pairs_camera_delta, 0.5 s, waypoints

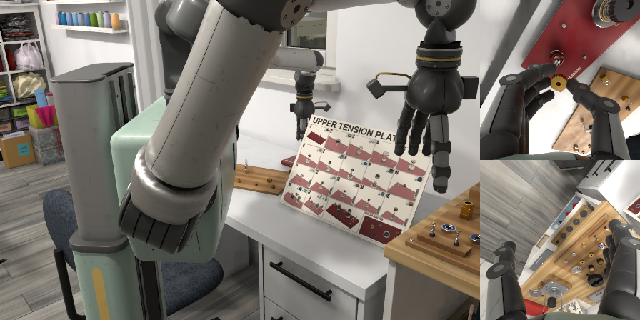R 289 3 674, 4 93 35, 11 -35 93, 126, tips 0 -75 145, 23 74 147, 0 74 147, -23 74 147. L 245 -86 1654, 4 94 35, -24 35 -91, 20, tips 0 18 145, 23 -14 146, 0 -20 148, -23 -14 146. Base. Camera 629, -4 -93 -35

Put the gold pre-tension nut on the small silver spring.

R: position x=+0 y=+0 z=+0 rotation rx=+0.1 ry=+0.0 rz=+0.0 | L: position x=+17 y=+22 z=+12 rotation rx=+0.2 ry=-0.1 rz=-0.1 grip=-15 thumb thumb_x=+0 thumb_y=-2 thumb_z=+0 index index_x=+0 index_y=-2 index_z=+0 middle middle_x=+0 middle_y=+6 middle_z=-2 ring ring_x=+0 ring_y=-2 ring_z=+0 | base forward=+0 left=+0 turn_left=+0.0
